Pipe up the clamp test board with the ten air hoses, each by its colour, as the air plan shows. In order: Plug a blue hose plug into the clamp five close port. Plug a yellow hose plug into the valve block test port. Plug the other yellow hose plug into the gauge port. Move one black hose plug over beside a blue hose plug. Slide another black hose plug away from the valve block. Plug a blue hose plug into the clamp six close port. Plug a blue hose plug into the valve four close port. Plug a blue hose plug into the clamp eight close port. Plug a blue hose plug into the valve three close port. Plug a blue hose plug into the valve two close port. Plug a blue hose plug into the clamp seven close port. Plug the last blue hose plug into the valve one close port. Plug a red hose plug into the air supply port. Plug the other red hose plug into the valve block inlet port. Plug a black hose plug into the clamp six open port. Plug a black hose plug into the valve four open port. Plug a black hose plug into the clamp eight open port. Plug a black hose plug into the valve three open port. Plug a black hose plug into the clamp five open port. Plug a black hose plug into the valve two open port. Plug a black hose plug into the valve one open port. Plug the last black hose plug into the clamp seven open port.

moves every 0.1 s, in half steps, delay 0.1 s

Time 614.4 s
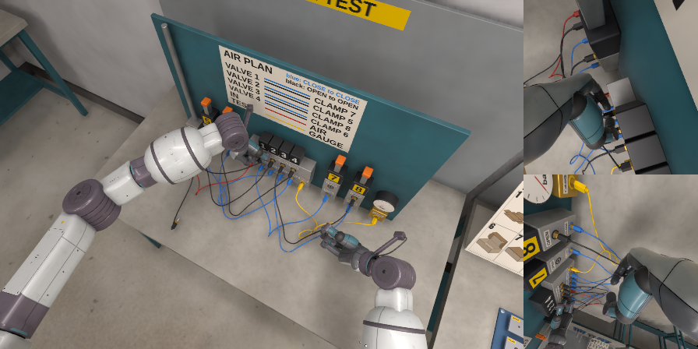C562 R540745331424503565502600498008t524538633i526578635m509554593e554728184 L494755398569572492567432470008t524462633i526421635m509446593e375715340

L462472484
L458472477
L464476472
L478486480
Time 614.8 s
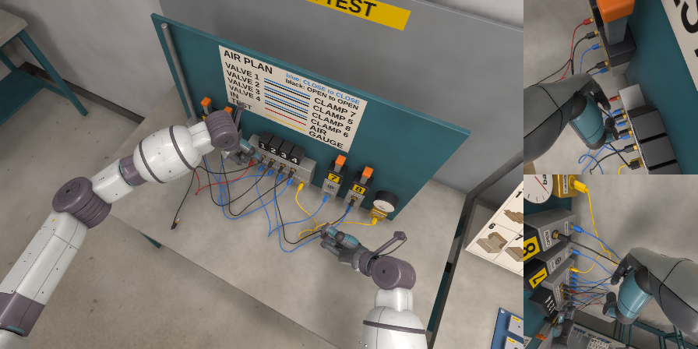C562 R540745331424503565502600498008t524538633i526578635m509554593e554728184 L486750395569572492567432470008t524462633i526421635m509446593e366715342

L491494491
hold
hold
R509500495 L486500487502502504500
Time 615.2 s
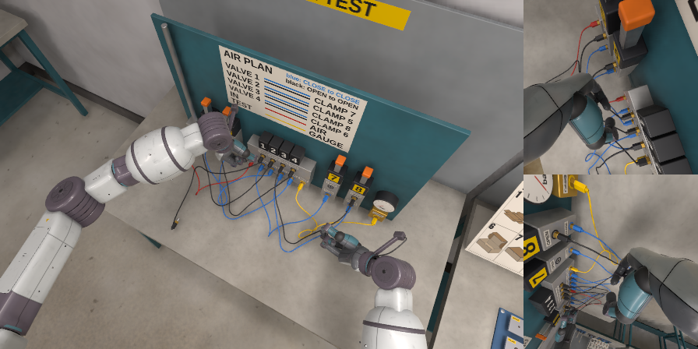C562 R540745331424503565502600498008t524538633i526578635m509554593e554728184 L485749393569572492567432470008t524462633i526421635m509446593e364715342

R519500489 L468500474504504507500
R532500483 L447500461508508510500e445498507
R539500479 L435500456508510511500
R542498477 L430502452508510514500
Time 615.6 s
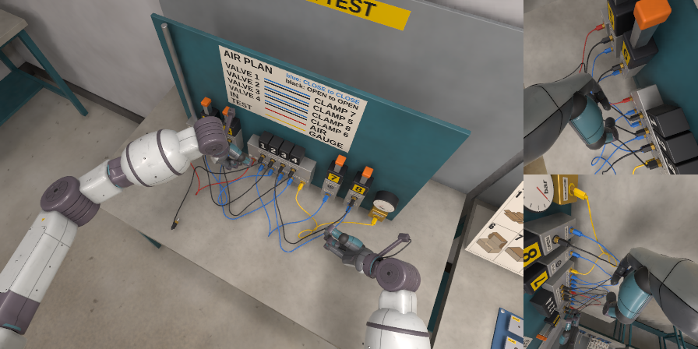C562 R545745329424503565503600498008t524538633i526578635m509554593e554727182 L477749387565575493569437465008t524462633i526421635m509446593e354716343

R542498477 L431506449509510516500
R544498476 L435508451509510516500e444494501
R543498474 L436506453509510516500
R543498474 L433506457509512516500
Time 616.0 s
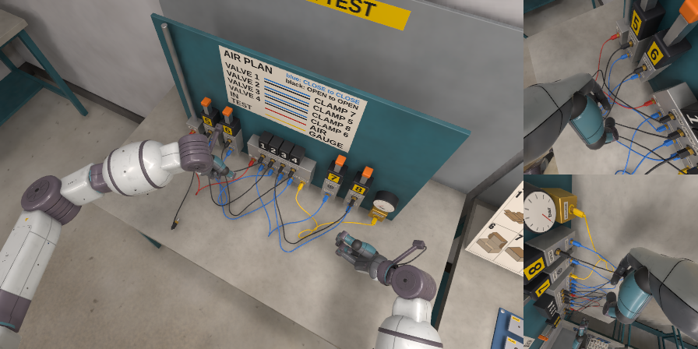C562 R553745324424503565502600499008t524538633i526578635m509554593e555726180 L463750378557582494572446456008t524462633i526421635m509446593e342715344

R541500475 L429510457510512518500
R542500477 L425516459512512518500
R541500475499500498500e503488489 L425522459515514519500e440494494
R544502476 L430530459517516518500
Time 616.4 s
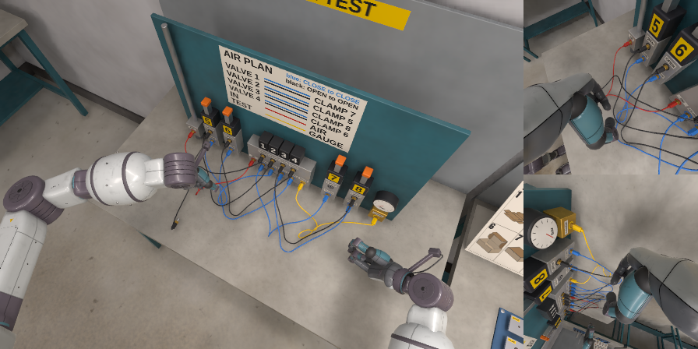C562 R562745319424503565502600498008t524538633i526578635m509554593e555725178 L448752369547588498574459446008t524462633i526421635m509446593e330715343

R542500477 L433532461519516517500
R543502479 L436540462518516515500
R543500479 L435546465516516516500e448502488
R542502477 L438548466517514518500
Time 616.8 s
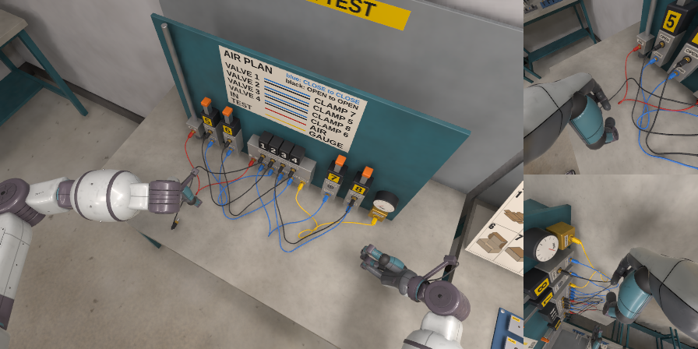C562 R571745314424504565503600498008t524538633i526578635m509554593e555724177 L434760362537593505571475434008t524462633i526421635m509446593e319715340

R543502474 L441548466519514517500
R544502471 L444552465518514515500
R544500471 L445556466517514514500e457510485
R539498476 L452554471513512511500
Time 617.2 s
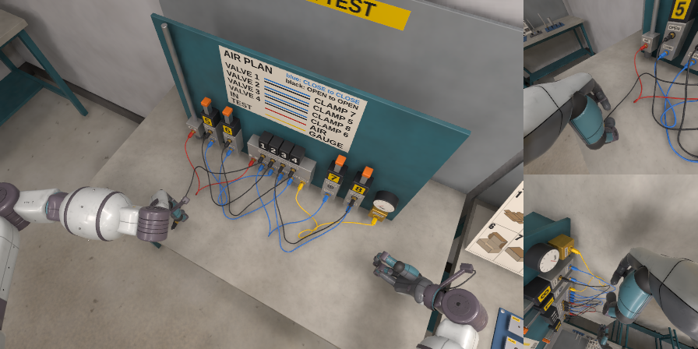C562 R580745308424504565503600498008t524538633i526578635m509554593e556723177 L421770355528595514565492425008t524462633i526421635m509446593e310718338

R534498483 L461550476511510508500
R524500489 L473542480507508505500
R517500493 L482532487
R511500494 L492516493501502502500
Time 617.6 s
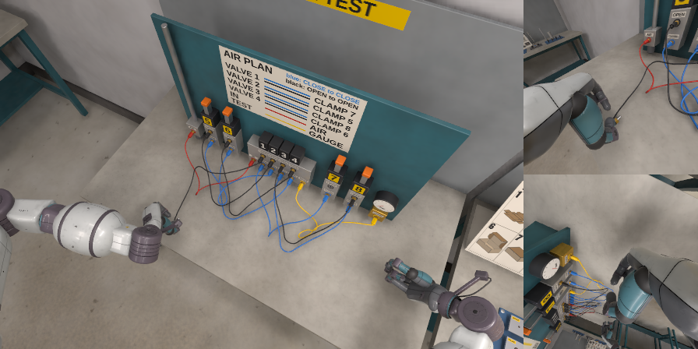C562 R586745305424504565503600498008t524538633i526578635m509554593e556722178 L413779351524595519560501420008t524462633i526421635m509446593e305720335

L498506496
hold
L500500500
L500502500
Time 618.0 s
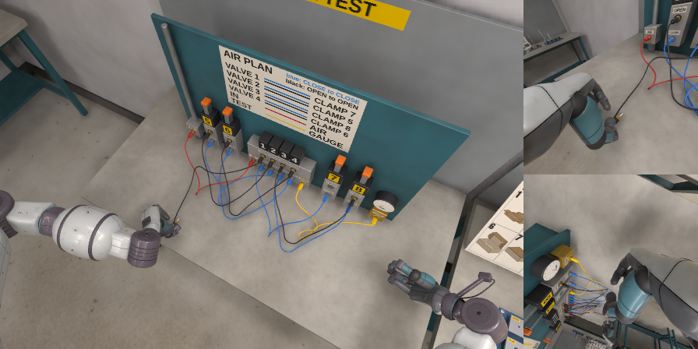C562 R587745304424504565503600498008t524538633i526578635m509554593e556722178 L413781350523595519560502420008t524462633i526421635m509446593e305721335

L501512502502500499500
L504524503e505506502
L504530503502502499500
L505528502500504500500
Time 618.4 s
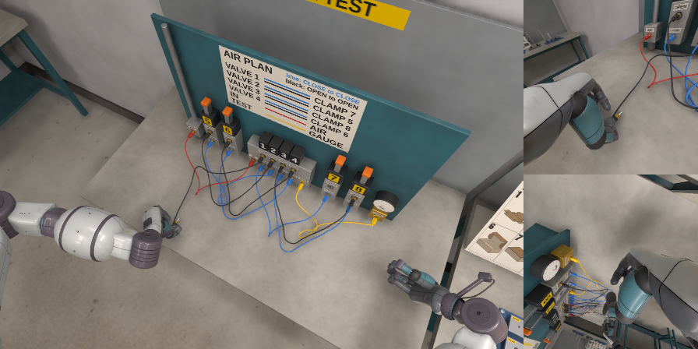C562 R587745304424504565503600498008t524538633i526578635m509554593e556723178 L413785350524595520559502419008t524462633i526421635m509446593e305722335

L509520500500510500500
L515510499500516500500
L514504497500524500500
L512500498500528500500
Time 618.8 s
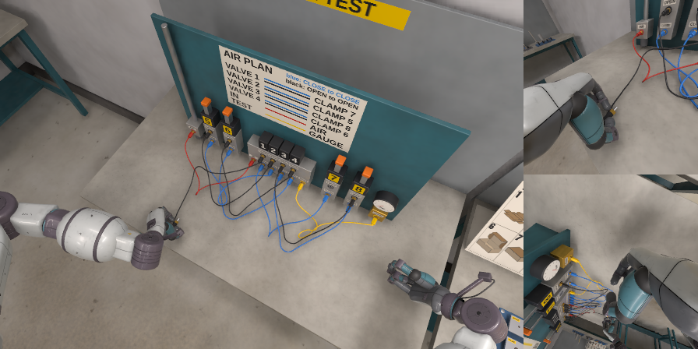C562 R587745304424504565503600498008t524538633i526578635m509554593e556723178 L416788350525595517550502414008t524462633i526421635m509446593e304723334

L509500495500534500500e467480490
L508502493499538498500
L505502493501540497500
L505502493501538497500
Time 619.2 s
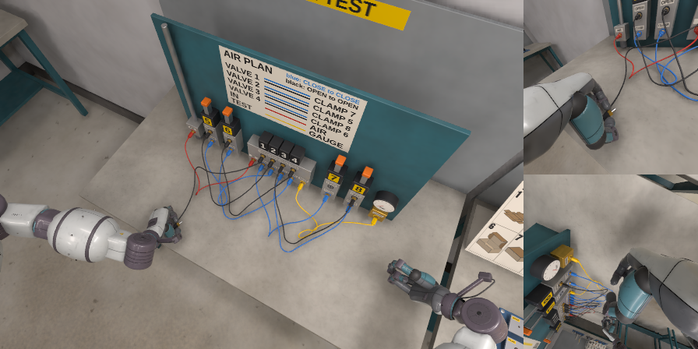C562 R587745304424504565503600498008t524538633i526578635m509554593e556722178 L418788349529595511527502404008t524462633i526421635m509446593e297719332

L504500491499540498500e456480483
L503500489499540498500
L501500486499540498500
L499500487499540498500
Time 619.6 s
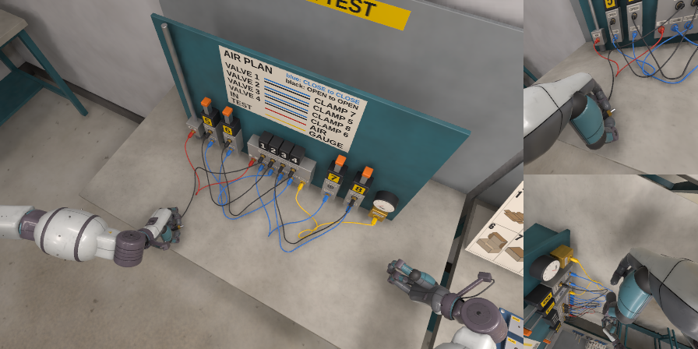C562 R587745304424504565503600498008t524538633i526578635m509554593e556723178 L419788346531595502500502400008t524462633i526421635m509446593e289716329

L496500489499540498500e456478478
Re503494496 L495496491499538498500
L494486501499534498500
L494476510499526498500
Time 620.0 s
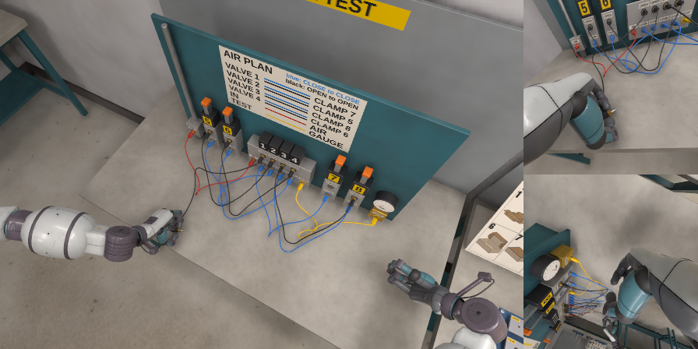C562 R587745304424504565503600498008t524538633i526578635m509554593e556722178 L418787344530595494474502404008t524462633i526421635m509446593e281712325

L494480510499516498500
hold
L500500500
hold
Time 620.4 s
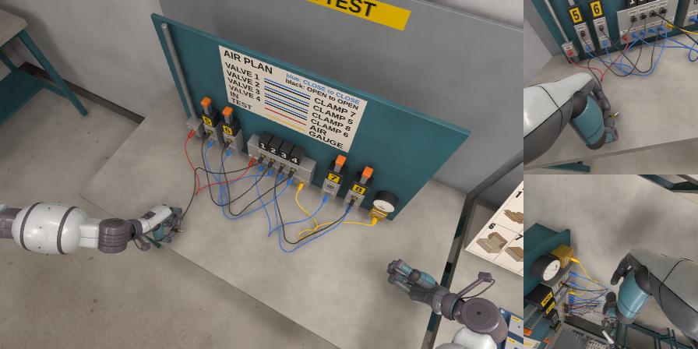C562 R587745304424504565503600498008t524538633i526578635m509554593e556722178 L418785345530595492467502406008t524462633i526421635m509446593e279710324

L501502502
L501508502
L503514501
L504518498500502500500
L501516497500504500500
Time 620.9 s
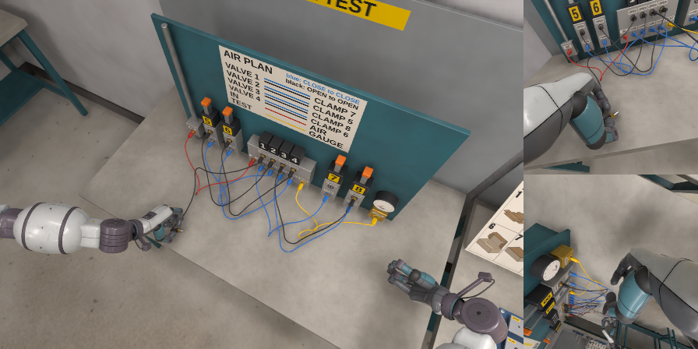C562 R587745304424504565503600498008t524538633i526578635m509554593e556722178 L418787345530595492467502406008t524462633i526421635m509446593e279711324

L500510491500510500500
L498504483500516500500e490490494
L497502481500524500500
L495500482500528500500
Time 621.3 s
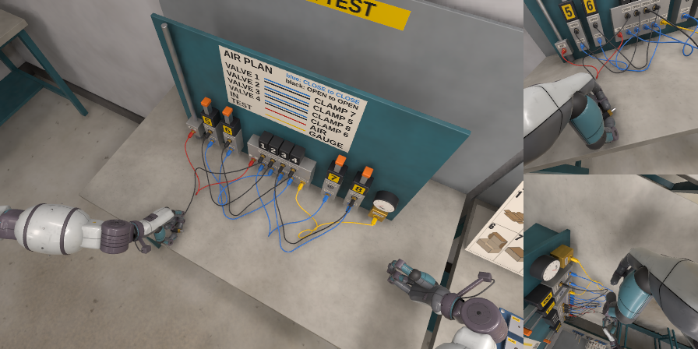C562 R587745304424504565503600498008t524538633i526578635m509554593e556722178 L418789343529595489459502409008t524462633i526421635m509446593e278710323

L492500486500528500500
L492496489499528498500
L496488500499522498500
L494476515500514500500
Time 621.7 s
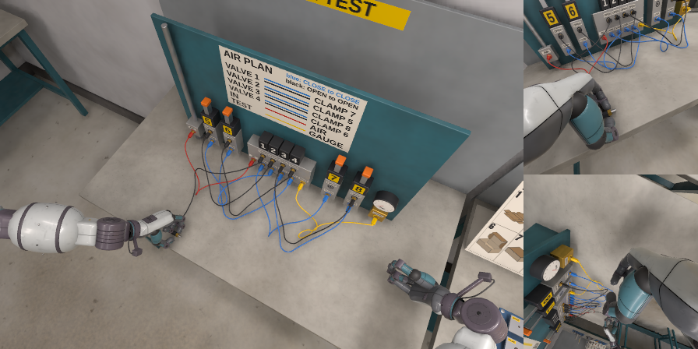C562 R587745304424504565503600498008t524538633i526578635m509554593e556722178 L417788340527595484442502419008t524462633i526421635m509446593e274707321

L479464532500508500500
L463462541498506501500e470466478
L469472531
hold
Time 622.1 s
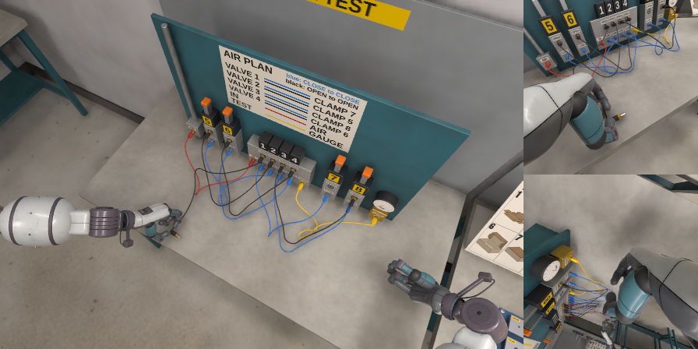C562 R587745305424504565503600498008t524538633i526578635m509554593e556721178 L412781346525595482437502422008t524462633i526421635m509446593e270702317

hold
hold
hold
hold
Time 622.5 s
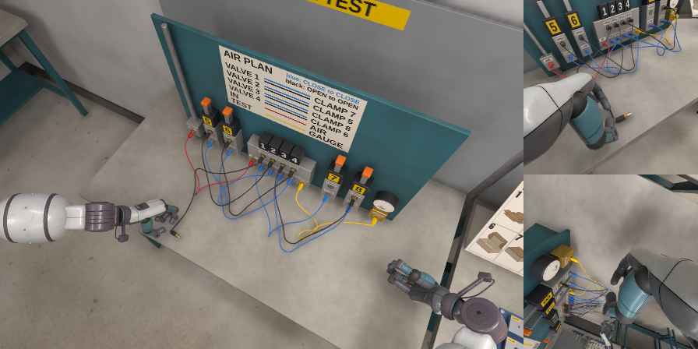C562 R587745305424504565503600498008t524538633i526578635m509554593e556721178 L411781346525595482437502423008t524462633i526421635m509446593e270702317

L508508493502496499500
L518516488502494499500
L525522484500492500500
L522522486500492500500
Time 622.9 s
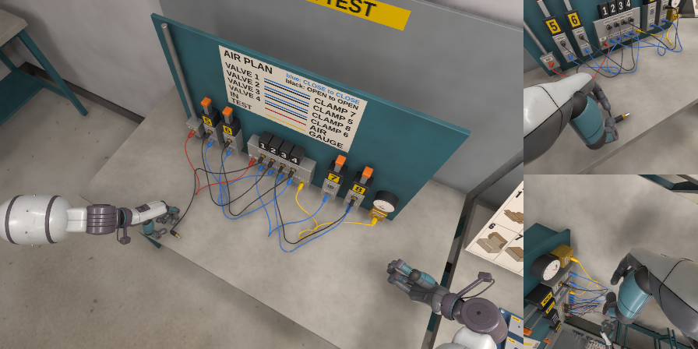C562 R587745304424504565503600498008t524538633i526578635m509554593e556721178 L413783345526595483439503421008t524462633i526421635m509446593e272704319

L513522491500494500500
L504522498
L498518501
L498516501
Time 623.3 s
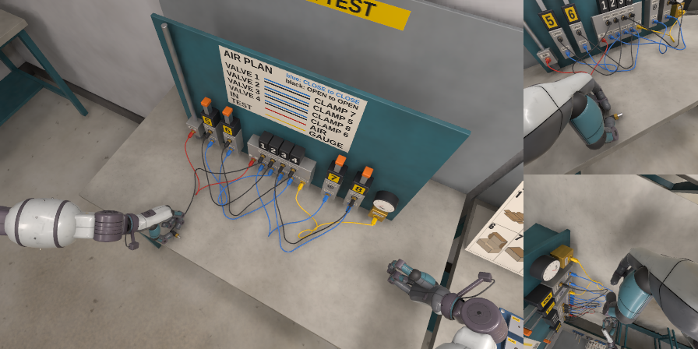C562 R587745304424504565503600498008t524538633i526578635m509554593e556721178 L416788344526595484442502419008t524462633i526421635m509446593e274707321

hold
hold
hold
Lt500499500i500501500
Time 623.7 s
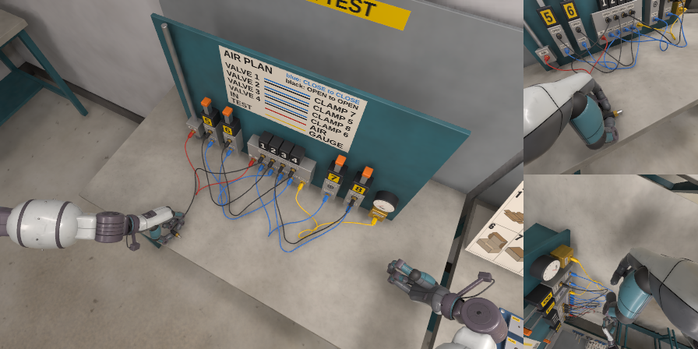C562 R587745304424504565503600498008t524538633i526578635m509554593e556721178 L416789343527595484442502419008t524462633i526421635m509446593e274707321

Lt500496500i500505500
hold
Lt500496500i500505500
Li500505500
Lt500498500i500505500
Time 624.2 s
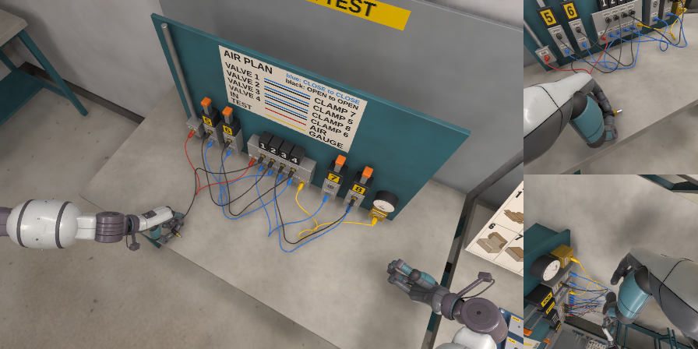C562 R587745304424504565503600498008t524538633i526578635m509554593e556721178 L416789343527595484442502419001t524458633i527426635m509446593e274707321

Lt500501500i500500499
Lt501499499i501501499m500500498
Li501502498m500501496
Lt501497499i501503499
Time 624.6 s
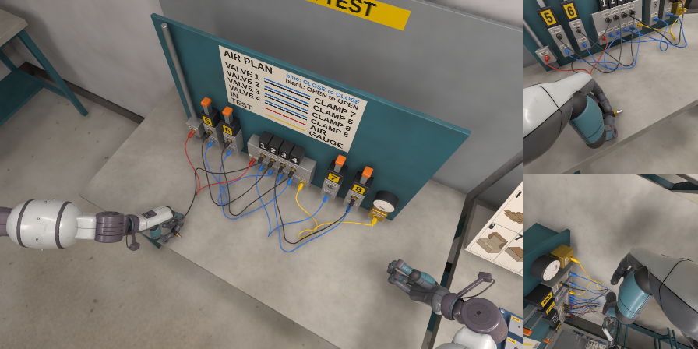C562 R587745304424504565503600498008t524538633i526578635m509554593e556721178 L416789344527595484442502419000t524458633i527428635m509446592e274707321

Lt500497499i500503499m500500496
Lm500500496
L502492499m500500496
L502486499m500500496
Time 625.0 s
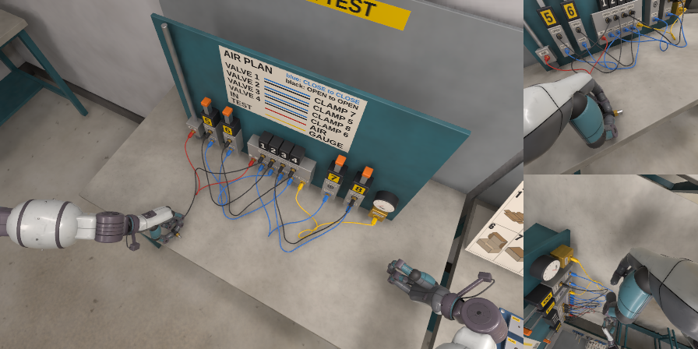C562 R587745304424504565503600498008t524538633i526578635m509554593e556721178 L416789343526595484442502419000t524457633i527429635m509446587e274707321

L502480499t500497499i500503499m500500496
L500478500m500499497
L500478500m500499498
L500480500m500498498
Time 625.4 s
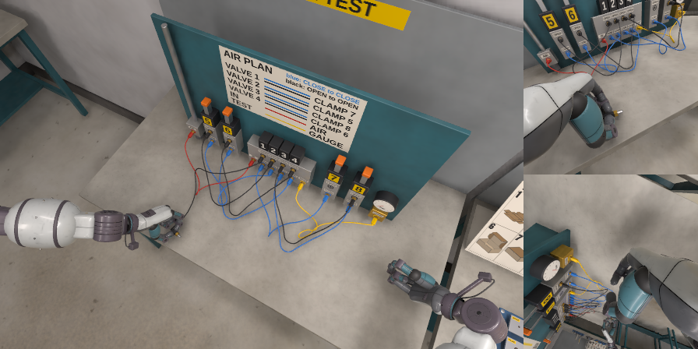C562 R587745304424504565503600498008t524538633i526578635m509554593e556721178 L416785343527595484442503419000t524457633i527429635m509446582e274706320

L502480499m500499499
L502482499t500498500i500502500m500500501e498486501
L500488500m500501503
L500496500
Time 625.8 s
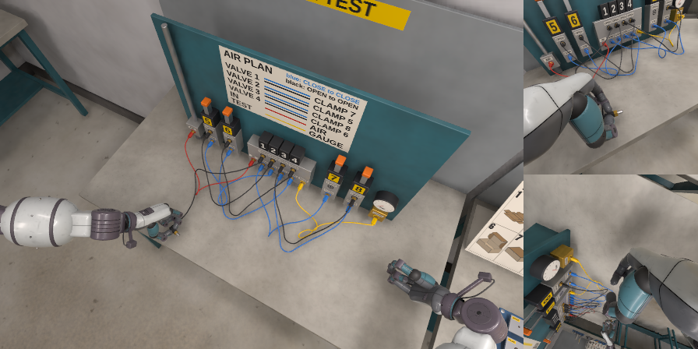C562 R587745304424504565503600498008t524538633i526578635m509554593e556721178 L416781343527595484442503419000t524457633i527429636m509445582e274704320

Lt501497499m500500502
hold
L502496499t501496498i501504498m500500501
L505482493496494502500t501495498i501505498m500500499
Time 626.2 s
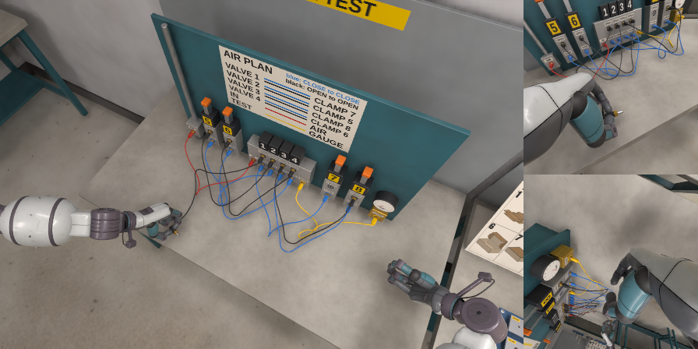C562 R587745304424504565503600498008t524538633i526578635m509554593e556721178 L416781343527595484442502419000t524456633i527429636m509445584e274704320

L509462484495486503500i501505497m500499497
L520442471492480507500t500494498i501506497m500500496
R500500500 L527432462489474508500m500500497
L534430458487472509500t500493497i501507496m500500498e553476539
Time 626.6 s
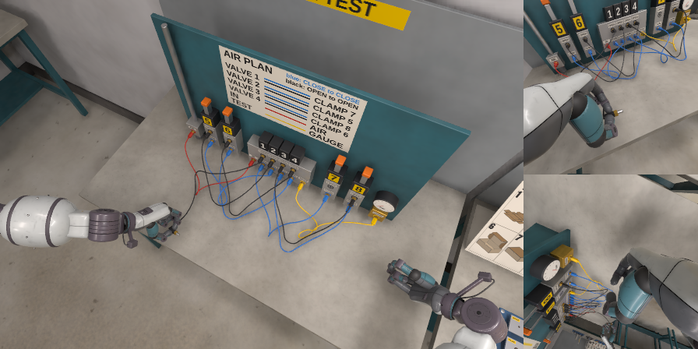C562 R587745304424504565503600498008t524538633i526578635m509554593e556721178 L419772339526595482451497413000t524456633i527429636m509445581e278702323

L537438459487472509500i502508496m500499498
L546448459487472509500t501492496i502509495
L554458457484472509500t501490495i502510494
L562464455483474507500i502511494e600478550
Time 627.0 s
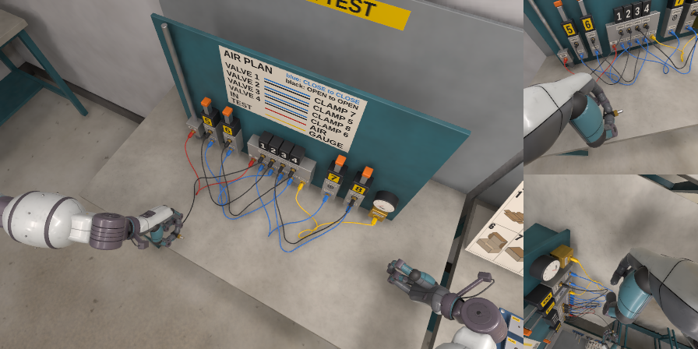C562 R587745305424504565503600498008t524538633i526578635m509554593e556721178 L427760330525594479470487406000t524456633i527429636m509444579e292698332

L567466456482474505500
L572468456482476505500
L573472458483476507500
L573478458483476507500e610482531
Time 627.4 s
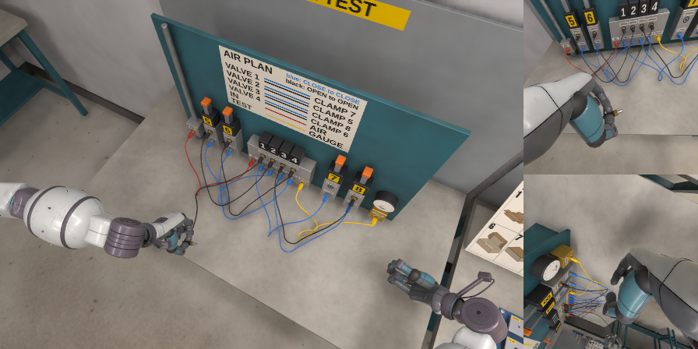C562 R587745305424504565503600498008t524538633i526578635m509554593e556721178 L440754321526592471488474404000t524456633i528430636m509444579e313695341

L573482458484476504500
L572490456484476504500
L573500455482476505500e609502516
L577498458483474502500
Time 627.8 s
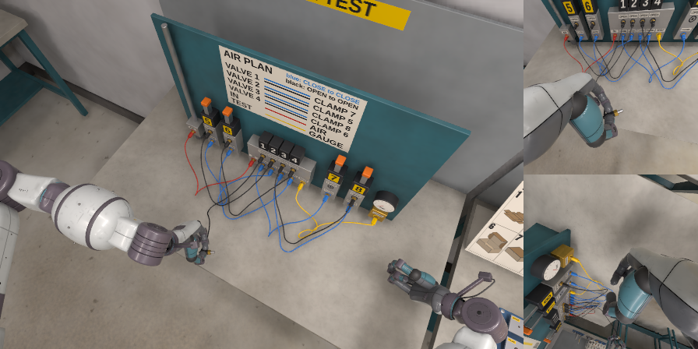C562 R587745304424504565503600498008t524538633i526578635m509554593e556721178 L455751312529589466505463407000t524456633i528430636m509444579e335693345

L578500459484472500500
L580498467485472497500e591508500
L582502475486472496500
L583502482486472496500
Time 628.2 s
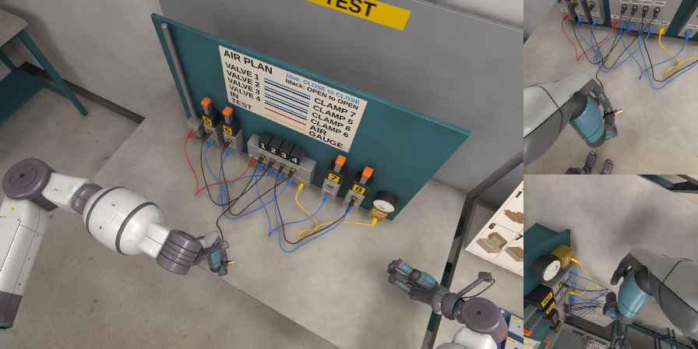C562 R587745304424504565503600498008t524538633i526578635m509554593e556721178 L472750305536585462523452415000t524456633i528430636m509444579e355695345

L582500487486472496500
L581498494486472496500e571510488
L580496500486472496500
L579496507485470494500
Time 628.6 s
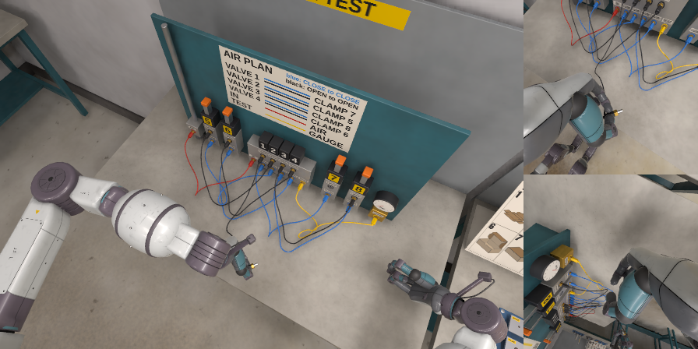C562 R587745305424504565503600498008t524538633i526578635m509554593e556720178 L489750302545580462538444426000t524456633i528430636m509444579e370698343

L576500513485470494500
L571500525487470493500e548512487
L565504535490470494500
L563506545492470493500
